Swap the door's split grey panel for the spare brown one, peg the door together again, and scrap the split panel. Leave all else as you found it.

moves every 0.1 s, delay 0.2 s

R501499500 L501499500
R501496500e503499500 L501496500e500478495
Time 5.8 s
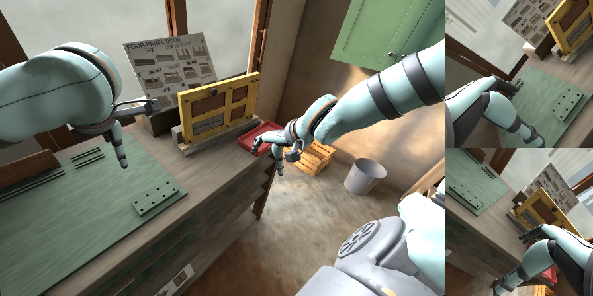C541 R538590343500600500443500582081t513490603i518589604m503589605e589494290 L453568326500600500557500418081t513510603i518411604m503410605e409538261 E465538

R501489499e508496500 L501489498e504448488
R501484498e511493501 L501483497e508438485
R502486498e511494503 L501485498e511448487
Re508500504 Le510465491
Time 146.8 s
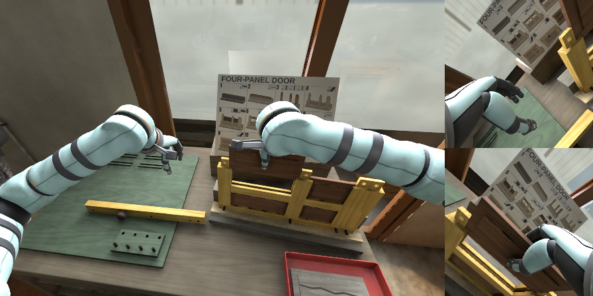C539 R531589345499600503525498597009t514527604i521548606m506549605e593555288 L468595351500600500476500403044t513489605i520432605m505432606e399579300 E514536

R501528499
R501522498
R501513498501500501500
R501509498
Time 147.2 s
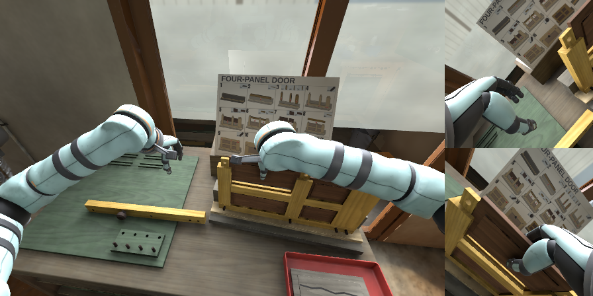C539 R531600345499600502525498597009t514527604i521548606m506548605e593564287 L468595351500600500476500403044t513489605i520432605m505432606e399579300 E514536

R501507498
R501503499
hold
hold
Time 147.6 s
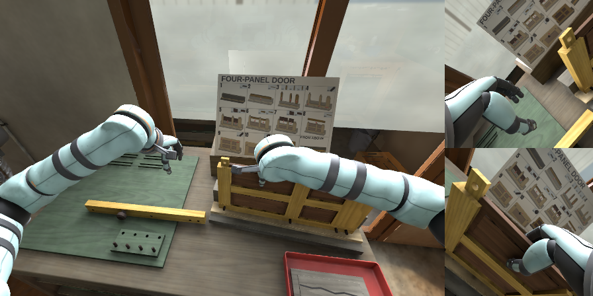C539 R532606344498600503525497597009t514527604i521548606m506549605e594567287 L468594351500600500476500403044t513489605i520432605m505432606e399579300 E514536

Rt501511497i498493498m499495498
R501499498t500504499i499498499m500498499
Rt500499500i500501500m500501500
R501497498t500499500i500501500m500501500
R501488499t500498500i500502500m500502500
R500477499t500498500i500502500m500502500
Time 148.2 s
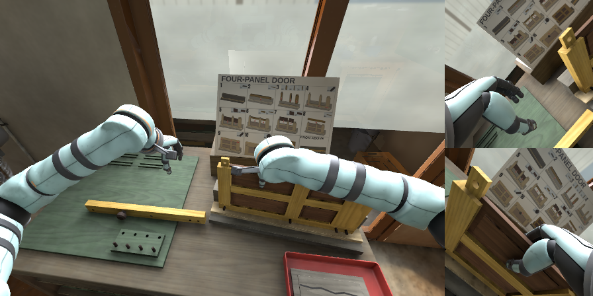C539 R532606345498600503525497597012t513525605i521549606m506550606e594568287 L468595351500600500476500403044t513489605i520432605m505432606e399579300 E514536

R500468498t500495500i500506500m500506500
R501462498t500490500i499513499m500511500
R501459499t500486500i499514499m500515500
R501460499t500490500i499512499
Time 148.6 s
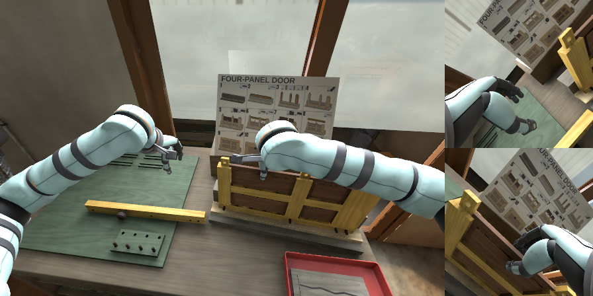C539 R532596344498600503525497597020t513521605i521554606m506554606e594562287 L468595351500600500476500403044t513489605i520432605m505432606e399579300 E514536

R501467499t500496500
R501476498
R500487498
hold
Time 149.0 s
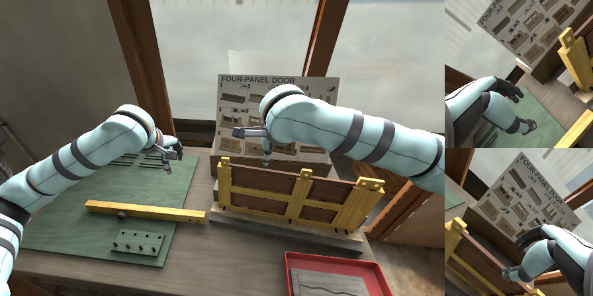C539 R532581345498600503525497597044t513511605i520567605m506567606e594552289 L468595351500600500476500403044t513489605i520432605m505432606e399579300 E514536

R501498499
hold
B500501500
B498508501
B495521502
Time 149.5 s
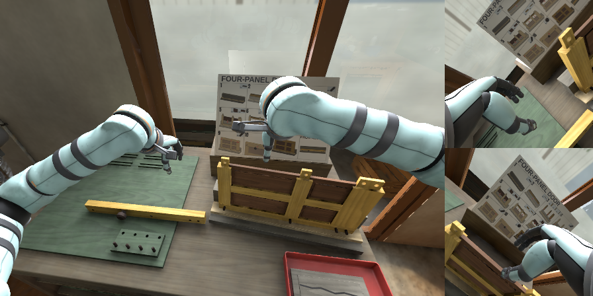C539 R531579345498600503525497597044t513511605i520568605m506568606e593549289 L468595351500600500476500403044t513489605i520432605m505432606e399579300 E514536

B492534503
B489545504
B488552504
R495498499500500499500 B487555505
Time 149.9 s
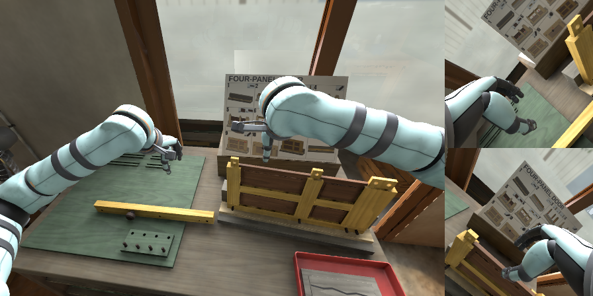C539 R530579344497600503525498597044t513511605i520568605m506568606e593549289 L467594351499600500477500403044t513489605i520432605m505432606e399579300 E514536

B487553505
B489546504
B493537500
B496524499
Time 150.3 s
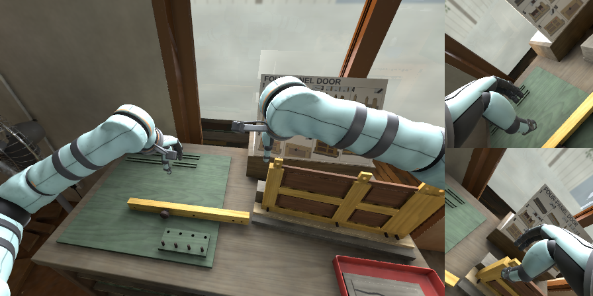C539 R532579344499600503525498597044t513511605i520568605m506568606e596550287 L468595350500600500476500403044t513489605i520432605m505432606e402579299 E514536

hold
hold
hold
hold
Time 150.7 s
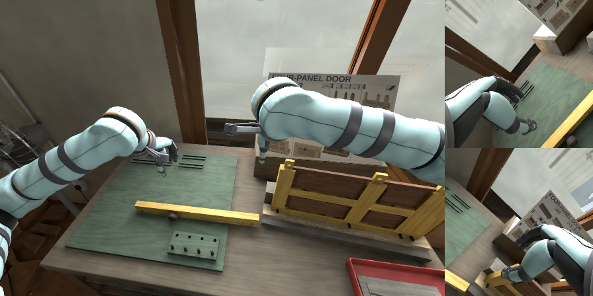C539 R528578341499600503525497597044t513511605i520568605m506568606e588547286 L464594347500600500476500403044t513489605i520432605m505432606e392578294 E514536

hold
hold
hold
hold
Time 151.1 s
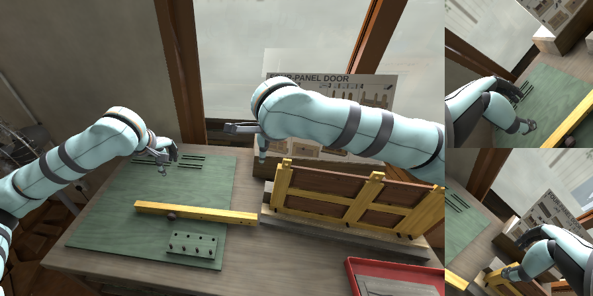C539 R527579342498600503525497597044t513511605i520568605m506568606e585547286 L464594348499600500476500403044t513489605i520432605m505432606e389578294 E514536

R497499496 L496500498
hold
R499503499500500500500 L498504499500500500500
R493512499 L493512499
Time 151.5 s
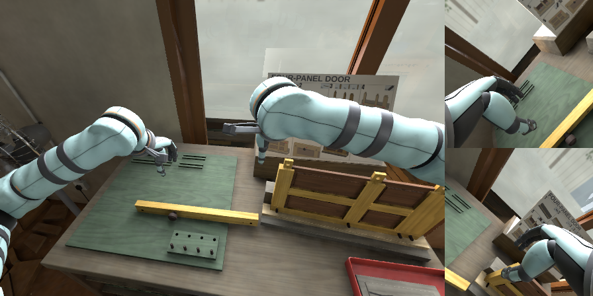C539 R527578341499600503525497597044t513511605i520568605m506568606e586547286 L464594348500600500476500403044t513489605i520432605m505432606e391578294 E514536

R485524498500499499500 L486523500500499500500
R477536497499498499500 L479535502500497500500
R473546497499497499500 L475544502500496499500
R472552498499497500500 L474550502500496499500
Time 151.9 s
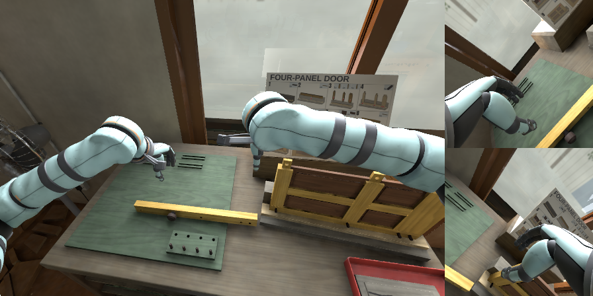C539 R524584341499600503524497597044t513511605i520568605m506568606e583551287 L461599348499600500477500403044t513489605i520432605m505432606e388581291 E514536

R472554498499497500500 L475551502501497500500
R472555497499497500500 L479546501501498500500e511527489
R473554497500497500500 L485539500500498500500
R477550497500497500500 L492530499
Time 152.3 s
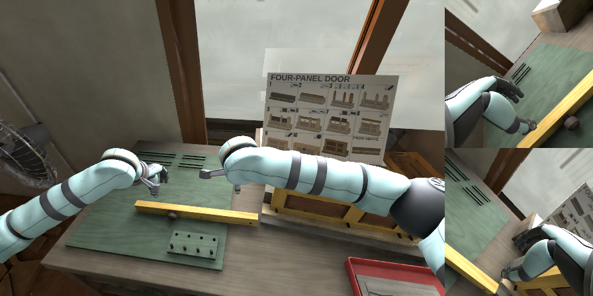C539 R512609341500600501519499598044t513511605i520568605m506568606e575565289 L451622349499600500482500402044t513489605i520432605m505432606e385590279 E514536

R483545498 L496521499
R490534498500499500500 L498510499
R496522498 L498503499
R499511498
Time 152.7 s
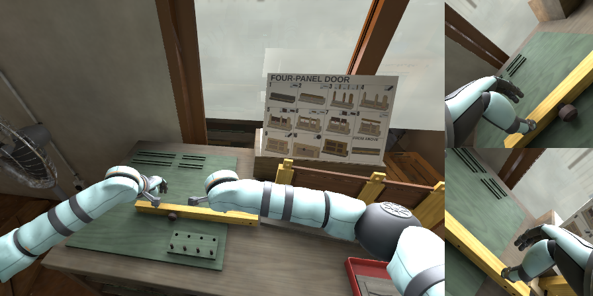C539 R503630341500600500516500599044t513511605i520568605m506568606e566578287 L448633350499600500483499401044t513489605i520432605m505432606e386597274 E514536

hold
hold
R498500499
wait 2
L496502499
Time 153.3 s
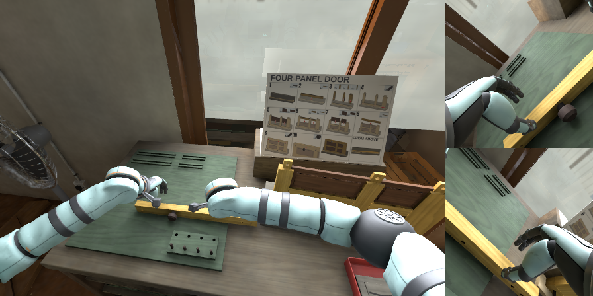C539 R503634341500600500516500599044t513511605i520568605m506568606e564581286 L448633350499600500483500401044t513489605i520432605m505432606e386597274 E514536

L496503499
hold
hold
R498508498t500503500i500498500m499498500 L497508499t499498500i500502500m500502500
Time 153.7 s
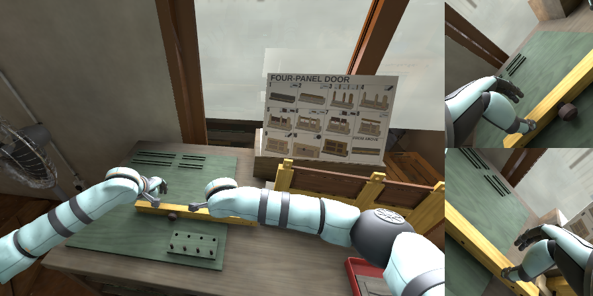C539 R503634341500600500516500599044t513511605i520568605m506568606e564581286 L448634350499600500483500401044t513489605i520432605m505432606e386597273 E514536

R497516498t500507500i500495500m499494500 L496516499t499495500i500505500m500505500
R496521498 L496522498t500495500m500505500
R496523498t500505500i500495500m500494500 L496525497t500495500i500505500m500506500
R496521498t500505500i500495500m500494500 L496522498501499499500t500496500i500505500m500506500
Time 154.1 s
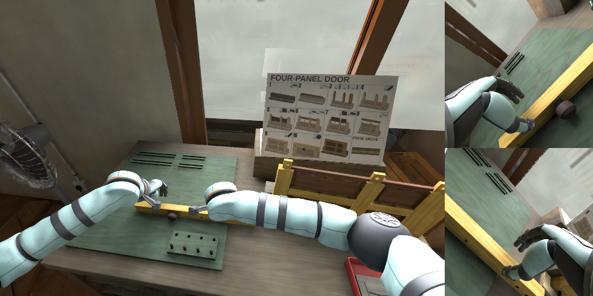C539 R502638341500600500516500599037t513515605i520565605m505564606e563583285 L448638350499600500483500401038t512486605i520435605m505436606e386598273 E514536

R497516498t499505500i500495500m500494500 L496517499t500496500i500505500m500506500
R498509498t499505499i500495500m500494499 L498510498t500495500i500505500m500506500
Rt500501499i500495500m500494499 Lt500495500i500505500m500506500
Ri500495500m500495500 L498501499500500500500t500499500i500505500m500506500
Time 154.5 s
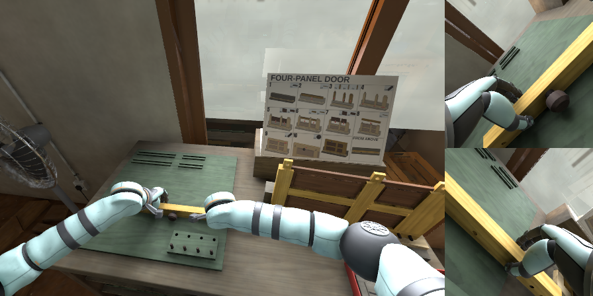C539 R502646341500600500516500599025t513520605i520559605m505557606e561587283 L447646349500600500484500401027t513481605i520441605m505443606e388602270 E514536

Rt500499500i500495500m501500500 Li500505500m500506500
Rt500499500i500495500m500501500 Li500506500m500501500
Ri500495500 L497501499i500506500m500500499
Rt500505499i500498499m500497499 Lt500497500i499501500m500503499
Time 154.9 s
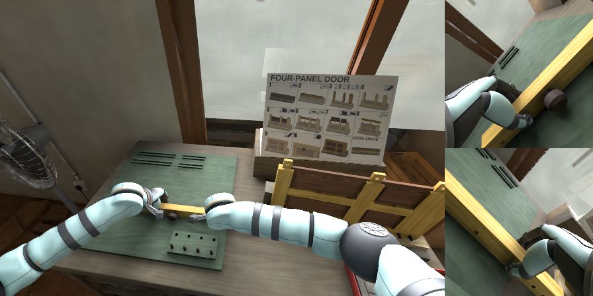C539 R502647341500600500516500599021t513520604i520553605m505554605e561587283 L447647349500600500484500401020t512481605i521447606m505448606e388602270 E514536

R499498498t501515496i499495497m500492497 L498499499t501487497i498504498m500507497
R500488498t502524493i498491496m500489495 L499489498t502478494i498508497m500511496
R503476496t502524492i498489496m499489495e518487505 L502477497t503473490i498512495m499513494
R513465490 L512465492500501500500t502474491
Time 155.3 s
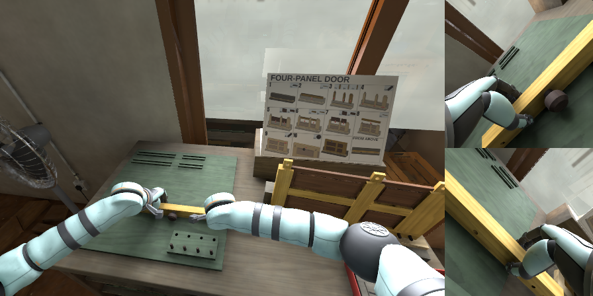C539 R502646341500600500516500599017t513522604i520552605m506552605e561587283 L447646349499600500484500401018t513480605i520449605m505449605e388602270 E514536

R523456484499501500500i498488496 L523457487i498512495m499514494
R531452480499502499500 L531454484500501500500
R535452478500503499500e548475496 L535453482499502500500
R536452479 L537452484499502499500
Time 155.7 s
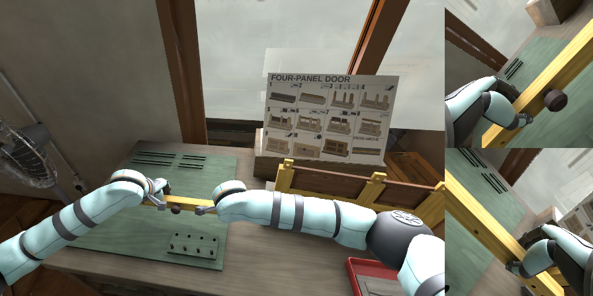C539 R510629336500600501517500599016t512523604i519552605m505552605e571581285 L455629345499600501483501402016t513479605i520450605m505450606e388599274 E514536

R537451482499502499500 L538452487500502499500
R538450487498503499500 L539452491500503500500
R538450491498503499500 L540451495
R539451495499502499500 L541451500499502499500
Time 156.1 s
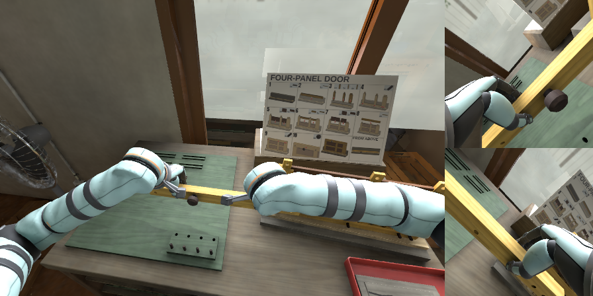C539 R526608328500600501520499598016t512523604i519552605m505552605e588569283 L472608339499600501479501402016t513479605i520450605m505450606e396595289 E514536

R540451499499502499500 L542452503499502499500
R539453500499503500500 L540454504500502499500
R535457500 L536457503500502499500e555465530
R525466500 L527467502500502499500e548477520
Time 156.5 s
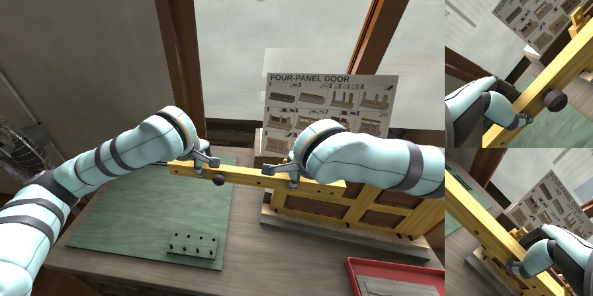C539 R545587327500600500523500597016t512523604i519552605m505552605e603552276 L491588340499600500477500403016t512479605i520450605m505450606e412578309 E514536

R515477500500501499500 L517478501e538487512
R505488499 L506489500
R498496499
hold
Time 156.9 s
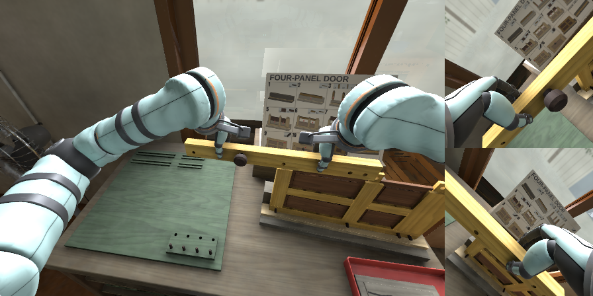C539 R555575328500600501525499597016t512523604i519552605m505552605e610544269 L502575341499600500475500403016t513479605i520450605m505450606e424564318 E514536

hold
L499499498
B499493500
B498480500
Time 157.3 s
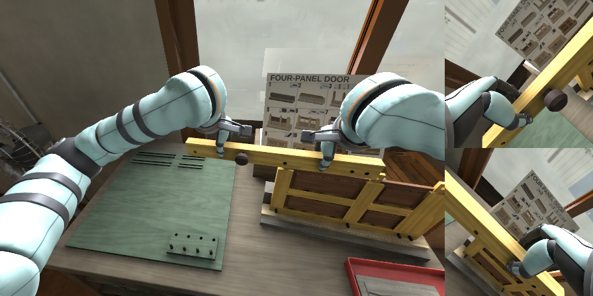C539 R556575328500600500525500597016t512523604i519552605m505552605e611543268 L502575341499600500475500403016t513479605i520450605m505450606e425564318 E514536

R500499496 B498467500
B497456500
B495448499
B494443499
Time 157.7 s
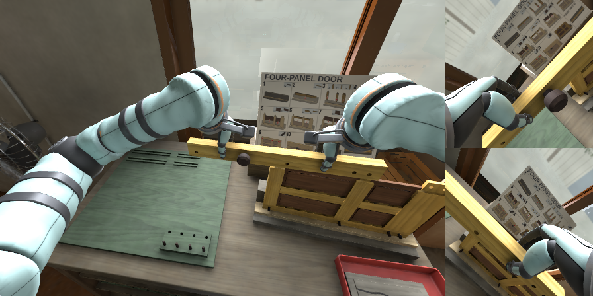C539 R558574327501600500525500597016t512523604i519552605m505552605e613543268 L505575341500600500475500403016t512479605i520450605m505450606e427563318 E514536

R507503505 B495440499
B495441499
Li498511497m499514493 B496445499
L494500500 B495451503
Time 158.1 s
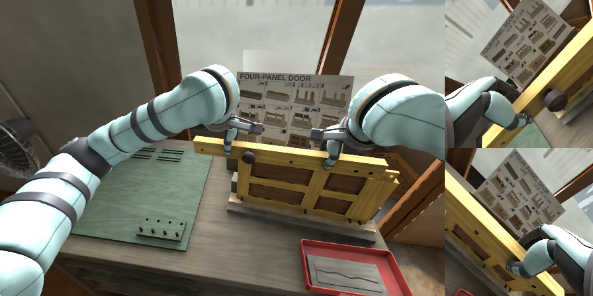C539 R561575331500600500525499597016t512523604i519552605m505552605e615546273 L508575345500600500475500403016t512479605i520450605m505450606e432565324 E514536

B495463501
B497479498
B499492498
hold
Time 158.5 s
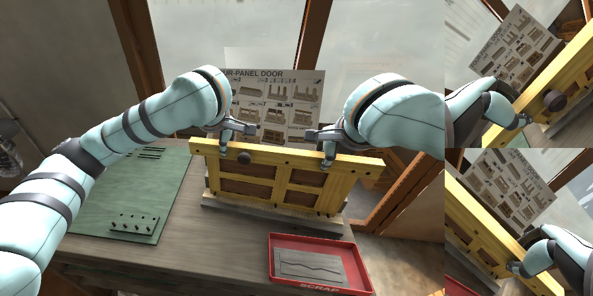C539 R558574330500600501525499597016t512523604i519552605m505552605e613545272 L505575343500600501475501403016t512479605i519450606m503450606e428564322 E514536

hold
hold
hold
Lt502474490i499511495
